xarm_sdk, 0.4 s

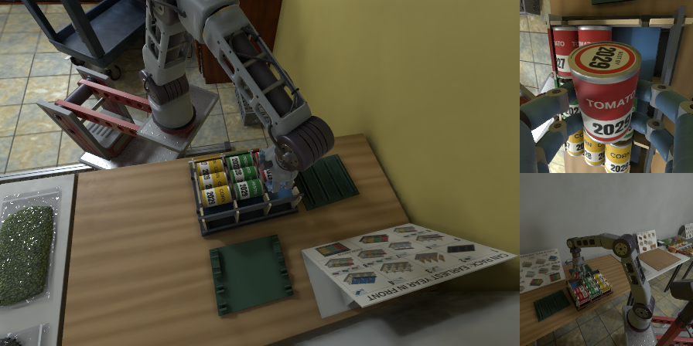R 782 -206 987, -16 23 -96, 61 -74 -28, 47, tips 19 -31 146, 18 31 146, -18 31 146, -18 -31 146. Base. Camera 791 -529 1561, -6 47 -88, 93 34 12
arm.set_servo_cartesian([782.3, -205.7, 986.9, -163.6, -1.2, 39.0])
arm.set_gripper_position(315)
arm.move_thumb(18.7, -31.4, 145.9)
arm.move_index(18.4, 31.4, 145.9)
arm.move_middle(-18.4, 30.7, 145.8)
arm.move_ring(-18.4, -30.9, 145.8)
base.move(0.0, 0.0, 0.0)

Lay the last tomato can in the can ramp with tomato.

arm.set_servo_cartesian([800.7, -184.6, 952.0, -161.8, 10.7, 40.0])
arm.set_gripper_position(216)
arm.move_thumb(18.7, -8.3, 138.8)
arm.move_index(18.4, -3.2, 132.4)
arm.move_middle(-18.4, -2.7, 133.3)
arm.move_ring(-18.4, 2.6, 133.2)
